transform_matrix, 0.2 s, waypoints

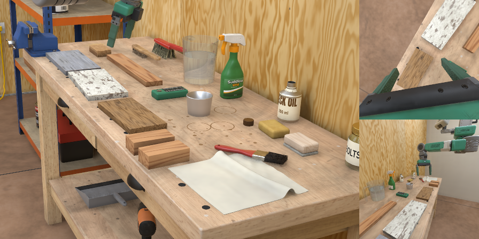R 289 402 234, -19 23 -96, 72 69 2, 110. Camera -343 -1272 647, 42 83 -36, 90 -44 3
matrix: -0.666 0.722 -0.188 0.289 0.686 0.691 0.226 0.402 0.293 0.022 -0.956 0.234; gripper: 0.110

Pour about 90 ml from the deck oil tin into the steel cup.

matrix: -0.452 0.878 -0.161 0.334 0.805 0.479 0.350 0.363 0.385 0.029 -0.923 0.219
